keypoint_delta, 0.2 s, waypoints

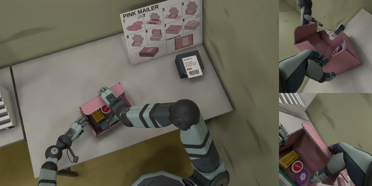R -142 1148 360, -12 98 16, -59 -20 78, 81, tips 13 -11 103, 18 90 104, 3 90 105, -10 90 102. L -261 1273 267, 24 88 41, -46 47 -75, 36, tips 13 -15 104, 18 -63 105, 3 -64 105, -11 -64 102. Base. Camera 2143, 0 95 33, 100 0 0

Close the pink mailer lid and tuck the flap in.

R498501501501501499501501499t500500501i500499500m500499500r500500500 L501514501504496504490513483t500499500i500512498m500501500r500500500 B500500500
